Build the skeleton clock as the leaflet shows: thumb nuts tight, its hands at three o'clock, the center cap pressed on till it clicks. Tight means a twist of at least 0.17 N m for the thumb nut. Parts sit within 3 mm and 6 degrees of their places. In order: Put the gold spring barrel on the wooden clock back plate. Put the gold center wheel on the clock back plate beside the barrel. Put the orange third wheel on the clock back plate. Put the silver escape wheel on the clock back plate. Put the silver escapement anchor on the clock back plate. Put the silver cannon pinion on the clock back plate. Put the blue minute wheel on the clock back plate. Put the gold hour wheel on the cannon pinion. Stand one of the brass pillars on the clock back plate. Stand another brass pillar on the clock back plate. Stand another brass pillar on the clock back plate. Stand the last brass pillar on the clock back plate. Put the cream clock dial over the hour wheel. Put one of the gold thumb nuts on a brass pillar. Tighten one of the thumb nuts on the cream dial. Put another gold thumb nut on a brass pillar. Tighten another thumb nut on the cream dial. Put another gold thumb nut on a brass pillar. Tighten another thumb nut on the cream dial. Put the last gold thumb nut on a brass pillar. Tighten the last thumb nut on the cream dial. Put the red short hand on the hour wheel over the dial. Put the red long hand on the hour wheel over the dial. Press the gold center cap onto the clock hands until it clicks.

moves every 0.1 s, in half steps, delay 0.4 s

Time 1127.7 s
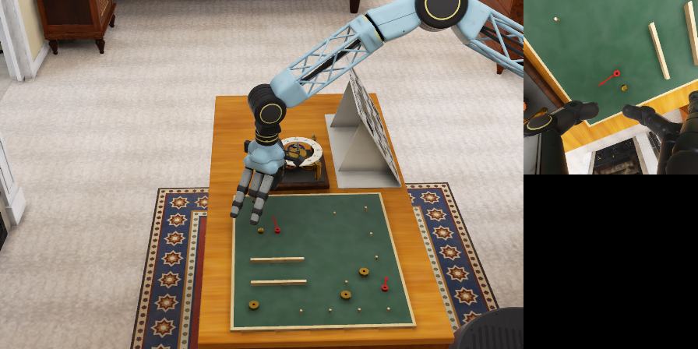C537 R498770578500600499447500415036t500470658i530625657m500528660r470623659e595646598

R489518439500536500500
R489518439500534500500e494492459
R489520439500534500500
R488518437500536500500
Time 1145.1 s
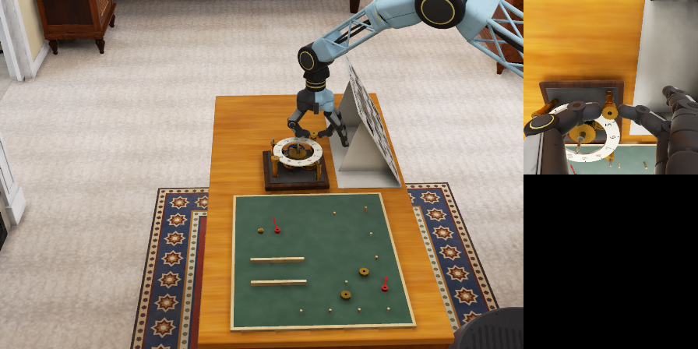C537 R535778661502600500600498498027t500472657i530597675m500523660r470597675e598640599

Rt500501500r500510492
R497502499i500506495r500506495
R496500498501494502500i500504497
R496500498502460503500
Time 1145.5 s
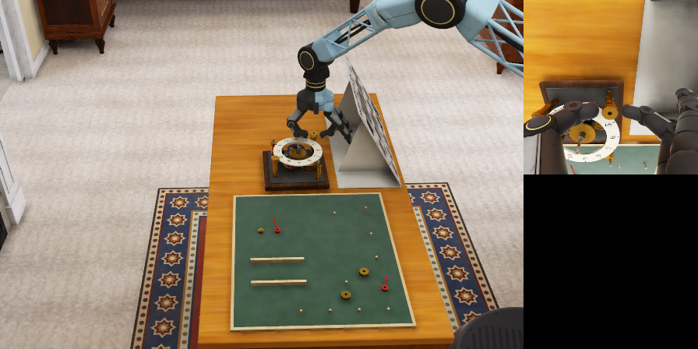C537 R535778661502600500600498499034t500470658i530618662m500527660r470618662e598640599

R497502499501420502500r500501499
R498504501500396500500
R497506502497392499500
R497504499498394501500
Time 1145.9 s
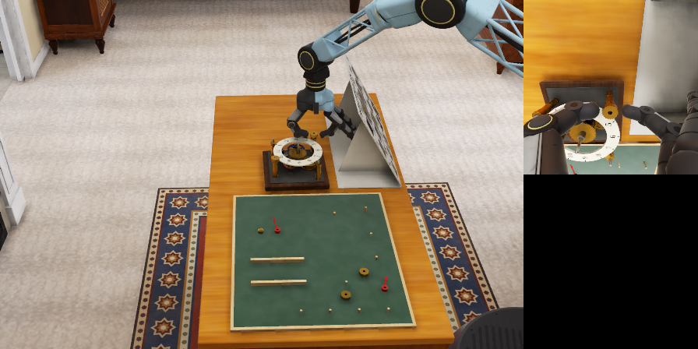C537 R534777661501600500600499502033t500470658i530624657m500527660r470624658e599639599

R498502501498394501500
R498502501500394500500
R497502502500394500500e538482545
R498504501500394500500
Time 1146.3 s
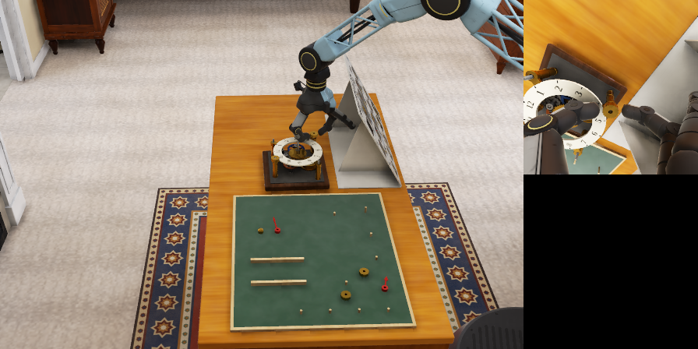C537 R535778661501600500575499566033t500470658i530625657m500527660r470625657e603637607

R498504501498394501500
R497504499497394499500
R496504500499394498500
R498504501500394500500
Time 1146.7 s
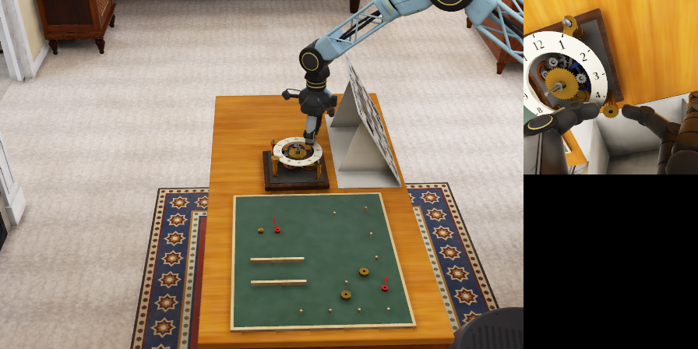C537 R535777661500600501501499600033t500470658i530625657m500527660r470625657e609636616

R498504501498400501500
R498504501498434501500
hold
R497504499
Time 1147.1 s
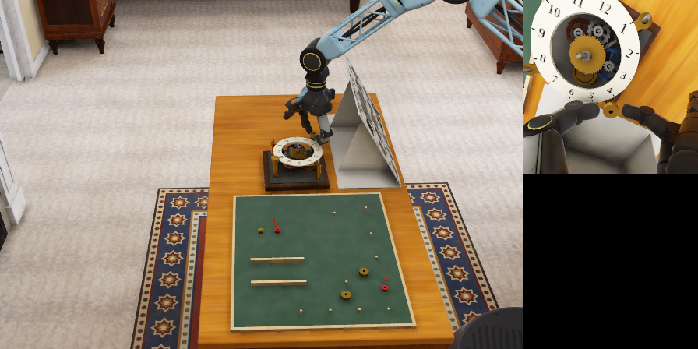C537 R535777661500600500440500580033t500470658i530625657m500527660r470625657e614637624

Rt500502500m500499500
Rt500505500m500495500
hold
Rt500504500m500495500
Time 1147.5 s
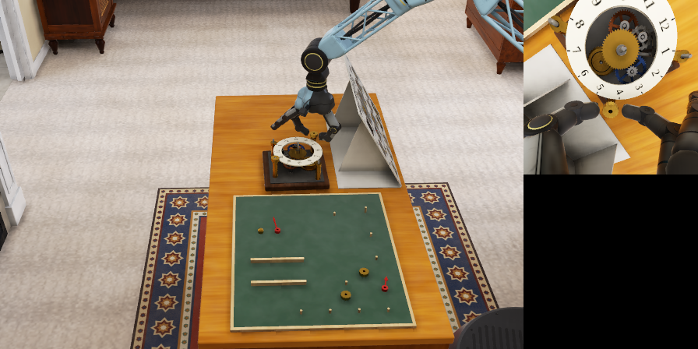C537 R535777661500600500414500551033t500470658i530625657m500527660r470625657e616637627

Rt500503500m500495500
Rm500495500
Rt500503500m500501500
Rt500500499i500499501m500498499
